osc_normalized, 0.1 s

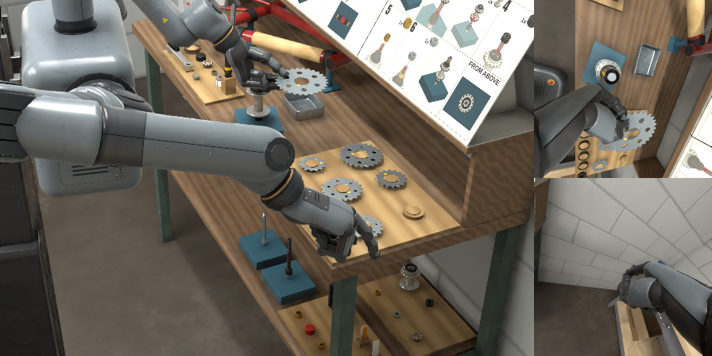R 378 -389 263, 9 -3 -100, 94 -34 9, 0, tips 35 77 95, 30 110 121, 6 40 65, -13 38 60. L 487 356 179, 87 -44 -21, 11 -25 96, 0, tips 18 -45 120, 24 -57 123, 6 -55 123, -14 -43 56. Base. Camera 53 -1368 1094, 19 81 -56, 97 -22 0

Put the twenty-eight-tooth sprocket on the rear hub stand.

[0.000, 0.000, 0.000, 0.000, 0.000, 0.000, 1.00, 0.000, 0.000, 0.000, 0.000, 0.000, 0.000, 0.000, 0.000, 0.000, 0.000, 0.000, 0.000, -0.018, 0.043, -0.002, -0.013, -0.002, -0.076, 1.00, 0.000, 0.000, 0.000, 0.000, 0.000, 0.000, 0.000, 0.000, 0.000, 0.000, 0.000, 0.000, 0.000, 0.000, 0.000]
